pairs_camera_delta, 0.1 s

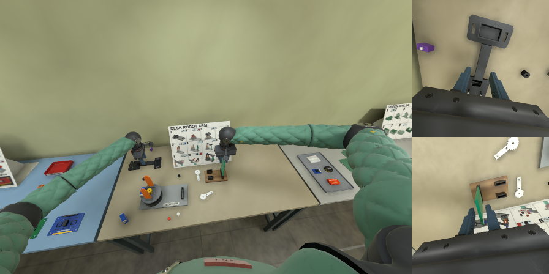R 106 142 826, 0 72 69, -99 8 -8, 24. L -436 162 974, 0 72 69, 14 69 -71, 42. Base. Camera 843, 0 -72 -69

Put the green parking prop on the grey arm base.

R: position x=+1 y=+12 z=+12 rotation rx=-0.1 ry=+0.0 rz=+0.0 grip=-9 | L: position x=+0 y=+0 z=+0 | base forward=+0 left=+0 turn_left=+0.0
